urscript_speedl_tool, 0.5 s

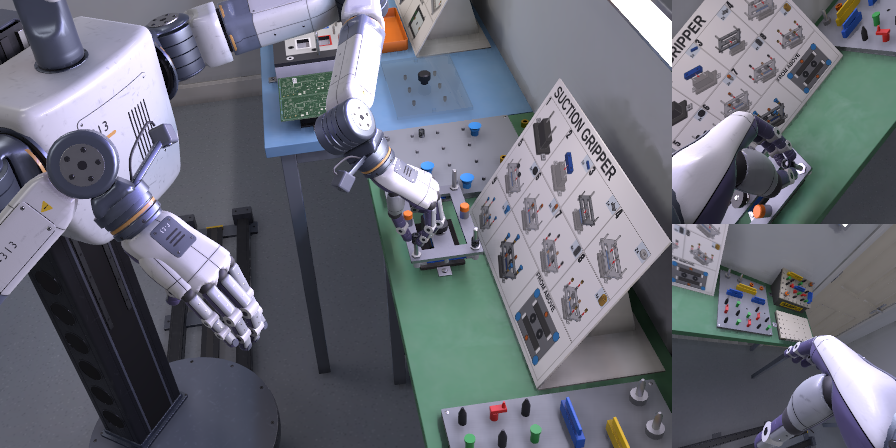R -203 626 605, 0 100 0, 89 0 -45, 96, tips 15 -12 123, 21 106 124, 4 106 125, -13 107 122, -28 104 102. L 49 829 940, 0 100 1, -97 0 25, 7, tips 15 -35 125, 24 -56 125, 6 -57 126, -10 -41 63, -22 -40 57. Base. Camera 1754, -6 64 76, 100 10 0

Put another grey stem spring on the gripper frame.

speedl(in_tool([0.000, 0.000, 0.000, 0.00, 0.00, 0.00]), a=5) # right
rq_move(0) # right
set_thumb([0.000, 0.000, 0.000]) # right
set_index([0.000, 0.000, 0.000]) # right
set_middle([0.000, 0.000, 0.000]) # right
set_ring([0.000, 0.000, 0.000]) # right
set_little([0.000, 0.000, 0.000]) # right
speedl(in_tool([-0.001, 0.000, 0.040, 0.00, 0.00, 0.00]), a=5) # left
rq_move(230) # left
set_thumb([0.000, 0.008, 0.002]) # left
set_index([0.001, -0.008, 0.001]) # left
set_middle([0.000, -0.007, 0.001]) # left
set_ring([0.000, 0.000, 0.000]) # left
set_little([0.000, 0.000, 0.000]) # left
set_base([0.000, 0.000, 0.000])
